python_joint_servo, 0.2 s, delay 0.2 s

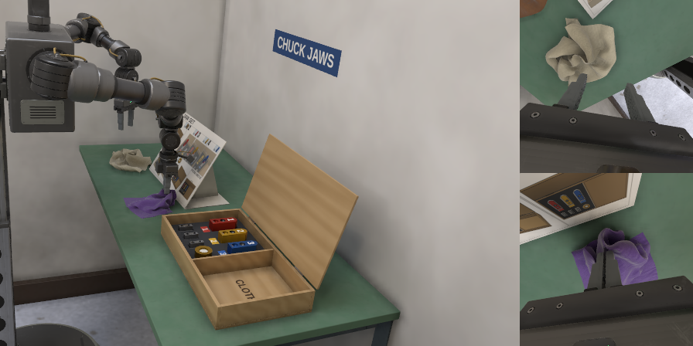R joints 80 -13 -122 67 -59 2 -8, 485 42 60, -1 0 -100, 2 -100 0, 2. L joints 103 64 -122 121 -69 -7 -79, 399 420 204, 1 1 -100, -70 -71 -2, 60. Torso joints 923. Base. Camera -34 -1774 880, 42 84 -35, 91 -40 12
right.servo_j([1.390, -0.226, -2.137, 1.161, -1.022, 0.041, -0.142])
right.gripper.move(0.002)
left.servo_j([1.792, 1.112, -2.132, 2.120, -1.209, -0.117, -1.385])
left.gripper.move(0.060)
torso.move(0.923)
base.move(0.000, 0.000, 0.000)

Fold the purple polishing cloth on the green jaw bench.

right.servo_j([1.372, -0.235, -2.149, 1.120, -1.011, 0.045, -0.165])
right.gripper.move(0.000)
base.move(0.000, 0.000, 0.001)
